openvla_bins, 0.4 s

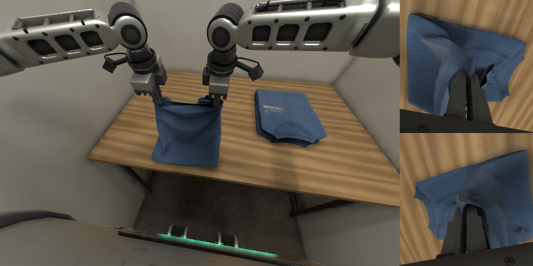R 55 -103 444, 2 47 88, -14 88 -46, 4. L -137 -112 452, 2 47 88, 14 -87 46, 4. Base. Head 8 52. Camera 529, 0 -61 -79

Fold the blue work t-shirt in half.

128 128 128 128 128 128 5 128 128 128 128 128 128 3 134 128 128 128 128
